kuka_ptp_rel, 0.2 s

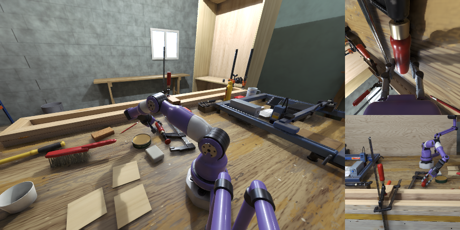R joints 18 64 61 61 37 -22, 325 -311 29, -25 -66 -71, 58 48 -66, 33. Camera 28 312 438, 27 -86 -43, -95 -30 0

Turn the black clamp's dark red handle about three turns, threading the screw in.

GRIP(48.3)
